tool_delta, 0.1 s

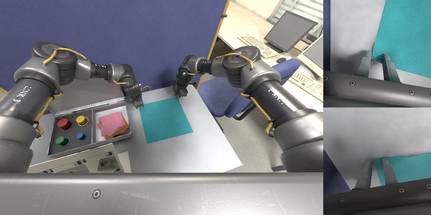R 105 651 531, -11 99 13, 29 15 -95, 25. L -133 651 458, 7 98 19, 29 16 -94, 25. Base. Head 0 56. Camera 672, 0 83 56, 100 0 0

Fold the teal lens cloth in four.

R499488501503500500505 L500489502502500500505 B500500500
